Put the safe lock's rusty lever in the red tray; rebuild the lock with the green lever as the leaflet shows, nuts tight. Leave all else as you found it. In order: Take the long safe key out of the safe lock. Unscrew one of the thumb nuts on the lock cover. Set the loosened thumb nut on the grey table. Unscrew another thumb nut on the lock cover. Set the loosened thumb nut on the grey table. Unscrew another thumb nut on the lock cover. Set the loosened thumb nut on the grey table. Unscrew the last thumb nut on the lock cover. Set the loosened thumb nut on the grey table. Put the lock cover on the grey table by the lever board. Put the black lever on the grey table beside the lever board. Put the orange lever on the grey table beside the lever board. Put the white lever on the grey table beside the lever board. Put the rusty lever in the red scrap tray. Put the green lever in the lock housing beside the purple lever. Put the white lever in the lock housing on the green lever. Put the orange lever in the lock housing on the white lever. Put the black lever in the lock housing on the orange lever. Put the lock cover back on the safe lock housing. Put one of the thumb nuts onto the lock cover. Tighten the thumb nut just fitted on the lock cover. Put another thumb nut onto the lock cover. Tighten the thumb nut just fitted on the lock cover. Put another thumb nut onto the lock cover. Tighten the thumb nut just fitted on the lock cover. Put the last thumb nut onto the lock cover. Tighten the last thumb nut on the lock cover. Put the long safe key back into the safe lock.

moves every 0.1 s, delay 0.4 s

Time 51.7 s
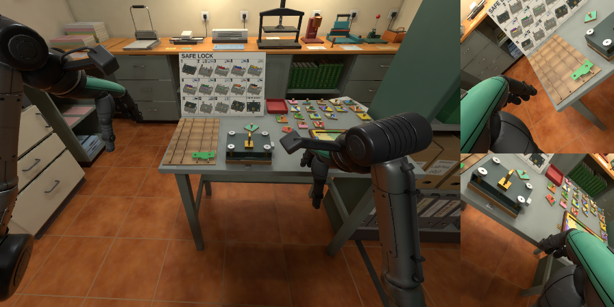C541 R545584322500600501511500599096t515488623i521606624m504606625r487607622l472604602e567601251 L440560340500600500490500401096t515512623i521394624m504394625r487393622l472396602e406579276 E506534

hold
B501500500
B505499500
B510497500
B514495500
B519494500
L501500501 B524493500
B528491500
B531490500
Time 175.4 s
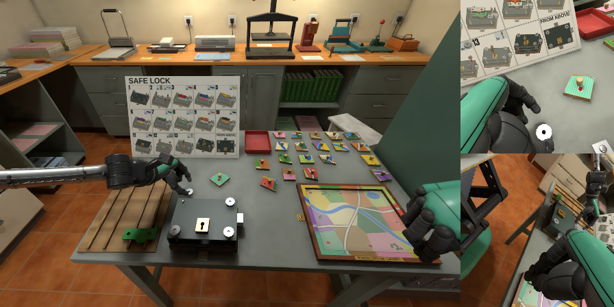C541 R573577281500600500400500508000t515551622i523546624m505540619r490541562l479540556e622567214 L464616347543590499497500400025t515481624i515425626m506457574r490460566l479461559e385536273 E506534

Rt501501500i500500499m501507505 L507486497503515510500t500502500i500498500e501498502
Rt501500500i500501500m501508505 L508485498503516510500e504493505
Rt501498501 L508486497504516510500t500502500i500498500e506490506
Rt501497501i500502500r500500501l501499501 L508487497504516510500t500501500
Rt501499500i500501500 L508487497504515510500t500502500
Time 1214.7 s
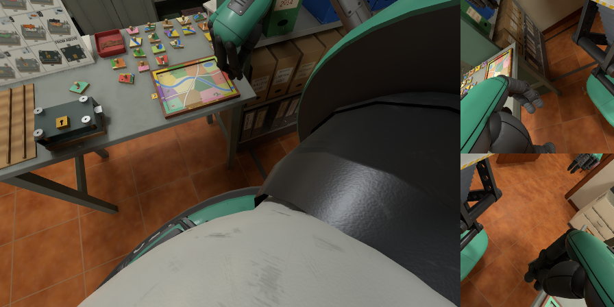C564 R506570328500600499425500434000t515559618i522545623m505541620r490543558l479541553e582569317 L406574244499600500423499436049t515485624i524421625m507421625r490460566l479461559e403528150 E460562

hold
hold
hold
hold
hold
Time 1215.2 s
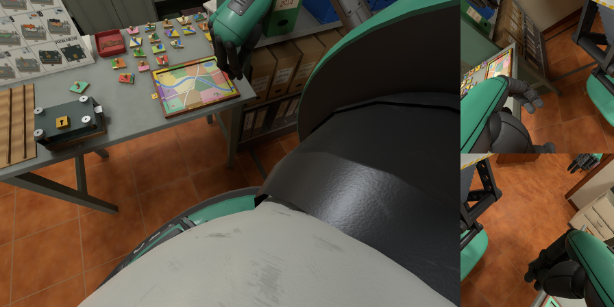C564 R506570328500600499425500434000t515559618i522545623m505541620r490543558l479541553e582569317 L406574244499600500423499436049t515485624i524421625m507421625r490460566l479461559e403528150 E460562

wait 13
R500502500 L500502500
R500505500e500505500 L500505500e500503500
R500509500e500510501 L500509500e500507500
R500514500e500514502 L500514500e500512501
R500517500e500518502 L500517501e500516501
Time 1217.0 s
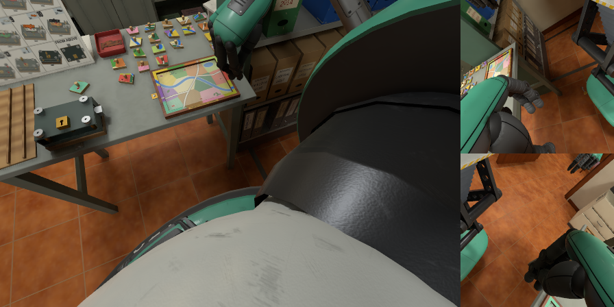C564 R506570328500600499425500434000t515559618i522545623m505541620r490543558l479541553e582569317 L406574244499600500423499436049t515485624i524421625m507421625r490460566l479461559e403528150 E460562

R500520500e499522502 L500520501e500519501
R500524500e499524501 L500523500e500520501
R499527500e499526500 L500527500e500519501
R500527501499500500500e499526500 L500527500e500519501
R500525501e498526501 L500525500499500499500e500520501
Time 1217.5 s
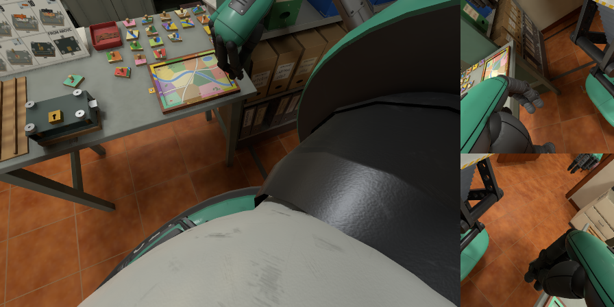C565 R507570327500600499425500434000t515559618i522545623m505541620r490543558l479541553e584570315 L408574243499600500423499436049t515485624i524421625m507421625r490460566l479461559e404527149 E460562

R500524500e498526501 L500523500e500520501
R500522500e498526502 L500523500e501520501
R500524500500500499500e497526501 L500524500e501519500
R500521500e497524502 L500521500e501518500
R500520500e498523502 L500520500e501517501
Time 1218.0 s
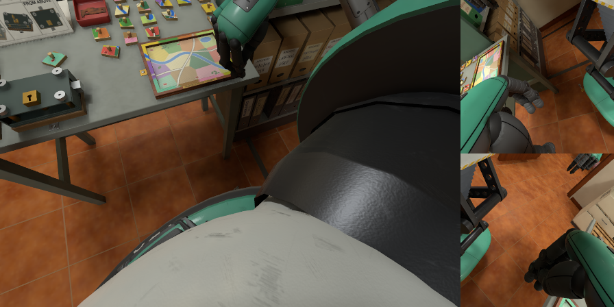C567 R510571323500600499425499434000t515559618i522545623m505541620r490543558l479541553e586570311 L411575239500600499423499437049t515485624i524421625m507421625r490460566l479461559e407524146 E460562

R500520500e498523502 L499520500e502517501
R500520500e498524502 L500520500e502517501
R500521500e497525502 L500521500e502517501
R500521500e497526502 L500522500e502518501
R500521500e497525503 L500521500e502518501
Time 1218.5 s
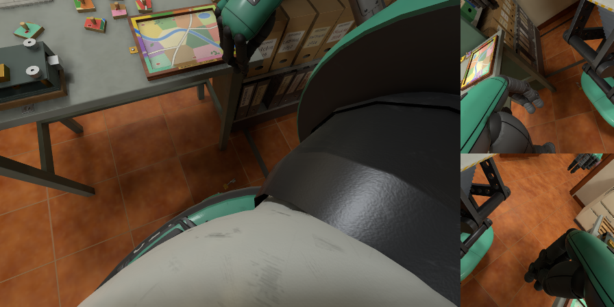C569 R514569319501600499425500434000t515559618i522545623m505541620r490543558l479541553e589570308 L414573236500600499422499437049t515485624i524421625m507421625r490460566l479461559e411521142 E460562

R500521500e497526502 L500521500e503517501
R500521500e497526502 L500521500e503517502
R500520500e497525503 L500520500e503517502
R500520500e496525504 L500519500e504518502
R500521500e496527504 L500521500e504518502
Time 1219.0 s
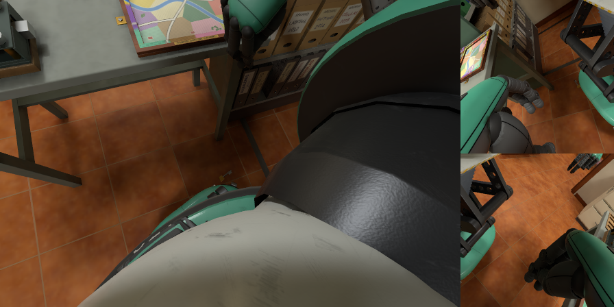C570 R519567315501600499424500435000t515559618i522545623m505541620r490543558l479541553e592570303 L418571232500600499422499437049t515485624i524421625m507421625r490460566l479461559e415516139 E460562

R500522500e496528504 L500522500e504519502
R500522500e495528504 L500523500e504520503
R500521500e495528505 L499524501499500499500e502520504
R500520500e494529506 L499527501498500498500e498522507
R499522500499500499500e493530506 L498532503496500497500e494523509
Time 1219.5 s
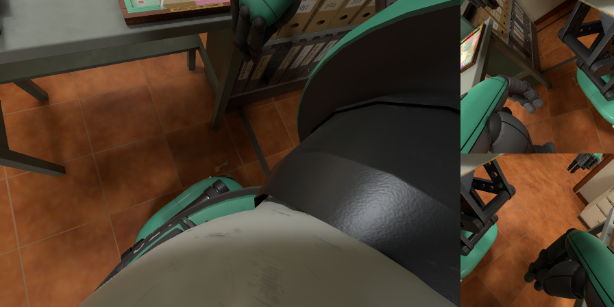C572 R523563309501600499424500435000t515559618i522545623m505541620r490543558l479541553e595569299 L422567227500600499421499438049t515485624i524421625m507421625r490460566l479461559e421511135 E460562

R498527502498500498500e494529505 L497535503496500497500e491524511
R497531504496500498500e497527503 L497535503496500497500e491524511
R497533504496500497500e498526503 L497534503496500497500e492523511
R498535504496500497500e499526503 L498534503496500497500e491524511
R497534504496500497500e499526504 L498534503496500497500e492525511
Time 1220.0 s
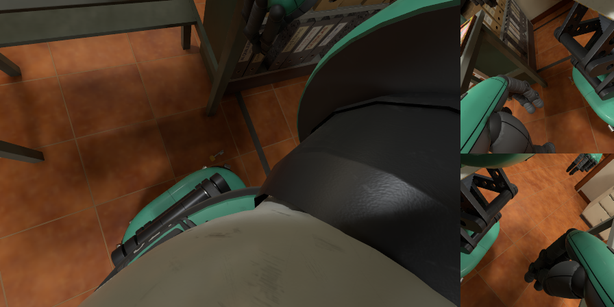C572 R529559303502600498423500437000t515559618i522545623m505541620r490543558l479541553e597569294 L426566223503600495420499439049t515485624i524421625m507421625r490460566l479461559e422506134 E460562

R497530504496500497500e498525506 L499530502497500497500e495524510
R498524503497500498500e498522508 L499524502497500498500e498521508
R499518501498500498500e499516504 L499518501498500499500e498515506
R500511500e499509501 L500511500498500499500e497508504
R500504500
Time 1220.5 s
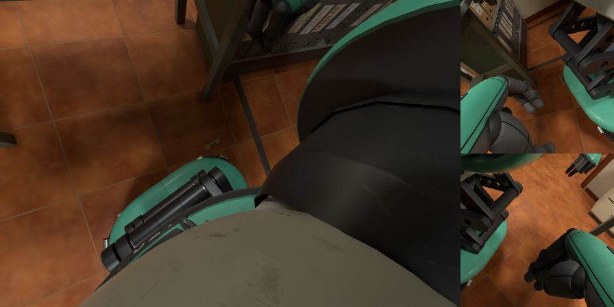C571 R533560298506599491421499438000t515559618i522545623m505541620r490543558l479541553e601565288 L429567220508599488419500441049t515485624i524421625m507421625r490460566l479461559e420502135 E460562

hold
R500501500
hold
hold
L500501500
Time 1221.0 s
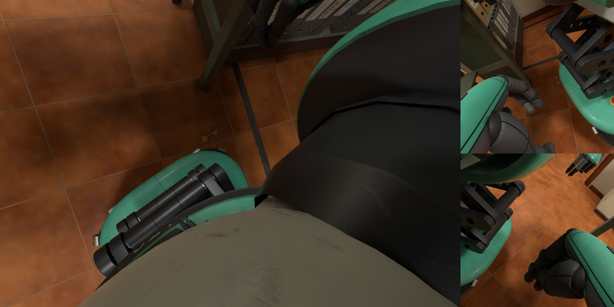C570 R536558295508599488420500439000t515559618i522545623m505541620r490543558l479541553e604562285 L430565218510598485418499442049t515485624i524421625m507421625r490460566l479461559e420498135 E460562

hold
hold
hold
hold
hold
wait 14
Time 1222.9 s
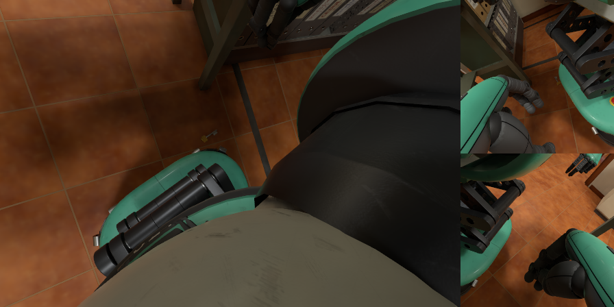C570 R536558295509599488420500439000t515559618i522545623m505541620r490543558l479541553e604562285 L430566218510598485418499442049t515485624i524421625m507421625r490460566l479461559e420499135 E460562

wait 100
R502502501499503500500t501500500i499498499m500502501r500500499l500501499e503499496
R504504501497506499500t501498501i500499500m500503502e506498491
R507506502496509498500t501494502i500502500m501505502r500499501l500500501e509497485
R509508503496512497500t500487505i501505501m501509504r500498504e511495481
R510511504495514496500t500478506i502511502m501516505r500498507l500499504e512494478
R510512505494516496500t500481507i502509503m501513506r500498507l500499505e512494477
R512512504494517496500t500476506i502514503m501517506r500500505l500499505e511493475
R512512503494517495500t500480507i502512504m501515507l500499504e511492475
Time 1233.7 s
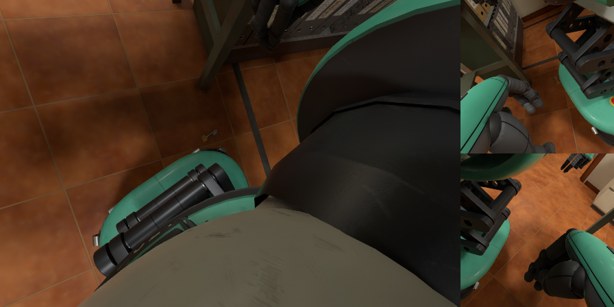C570 R538560296509598483415499448000t515559618i522545623m505541620r490542558l479541552e607561279 L430566218510598485418499442049t515485624i524421625m507421625r490460566l479461559e420498135 E460562

R512511503494517496500t500476507i503516504m501518507e510490475
R512512503495517496500t500478507i502514505m501516508e510489474
R513513502495517496500t500475507i502518505m501520508e509488473 L500500500
R513513501494516496500t500478508i503515506m501517509e507488474
R514513501494517497500t500474508i503519506m501521509e503493475
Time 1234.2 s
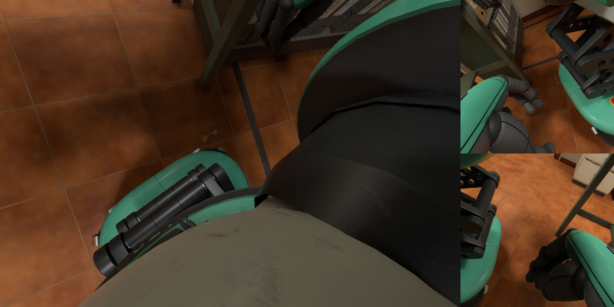C570 R544566297510595469403502475000t515557617i521544620m505542617r490540566l479539559e613557266 L430566218510598485418499442049t515485624i524421625m507421625r490460566l479461559e420498135 E460562

R513512502494517497500t500477508i503517507m501518510e500498476
R512514502494517496500t500473508i503521507m501522510e498501478
R511514501494516496500t500477508i503517507m501518510
R510518500493516495500t500471508i503523507m501523510
R507519501492515495500t500477508i503518507m501518510
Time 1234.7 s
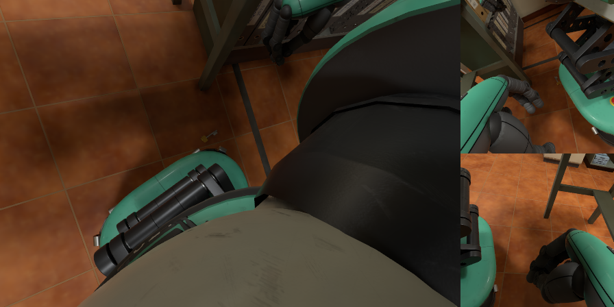C570 R550573297504590457400507506000t515555616i521544618m505544616r490540566l479539560e616553253 L430566218510598485418499442049t515485624i524421625m507421625r490460566l479461559e420498135 E460562

R505522500491515495500t500471508i503523507m501523510
R504523500491515495500t500476508i503518507m501518509
R505523500492515494500t500471508i503524507m501524510
R505523500492515494500t500476508i503519508m501517509
R506524499492515494500t500471508i503524508m501523510
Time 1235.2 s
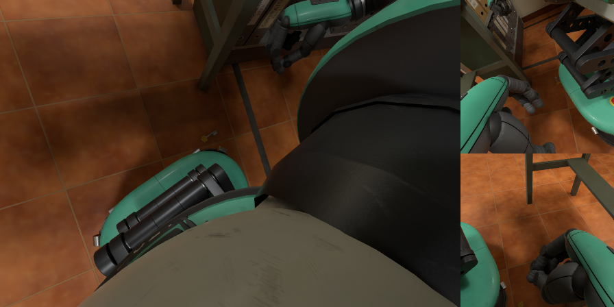C570 R555583298497583445407518533000t515555616i521544618m505544615r490540566l479539560e615552245 L430566218510598485418499442049t515485624i524421625m507421625r490460566l479461559e420499135 E460562

R507526498492515494500t500475508i503519508m501516509
R507526498493515494500t500470508i503525508m501523510
R506526498493515493500t500475508i503520508m501518511
R506527497493515493500t500470508i503526508m501523511
R507528496493515493500t500475509i503520509m501518512
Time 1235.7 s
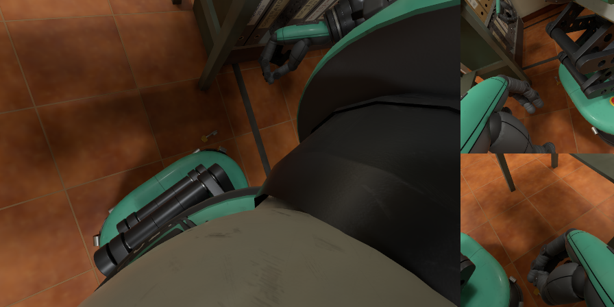C570 R557595297488574434422534552000t515554616i521544617m505546614r490540566l479539560e614552240 L430566218510598485418499442049t515485624i524421625m507421625r490460566l479461559e420499135 E460562

R507530496493515492500t500470509i503526509m501524512
R507532497493515491500t500475509i503520509m501518512
R506533497493514490500t500470508i503526508m501524511
R506534496494514490500t500476508i503521508m501518511
R507535495495514490500t500470508i503526508m501524511
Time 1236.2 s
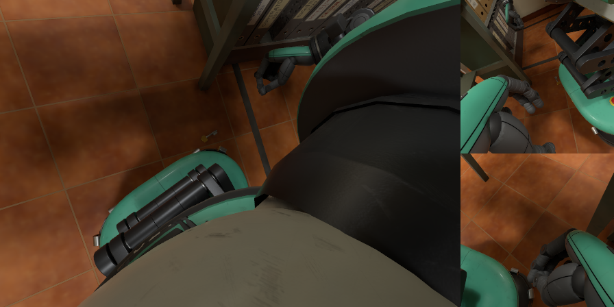C570 R560609295478567429444551565000t515554616i521544617m505546614r490540566l479539560e613552237 L430566218510598485418499442049t515485624i524421625m507421625r490460566l479461559e420499135 E460562

R508535494495514490500t500475509i503520509m501518512
R507535494495514489500t500470509i503526509m501524511
R507536494496514489500t500475509i503520509m501518512
R507537493497514488500t500470508i503526508m501524511
R507538493498514488500t500476508i503521508m501518511
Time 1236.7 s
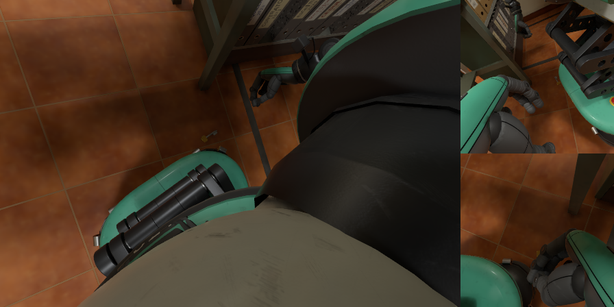C570 R563628293470562428472567569000t515554616i521544617m505546614r490540566l479539560e612555236 L430566218510598485418499442049t515485624i524421625m507421625r490460566l479461559e420499135 E460562

R507539494499514488500t500470508i503526508m501524511
R507541494499514488500t500475509i503520509m501518512
R506542493500514488500t500470509i503526509m501524511
R503543492501514488500t500475509i503520509m501518512
R499545491503514488500t500469508i503526508m501524511
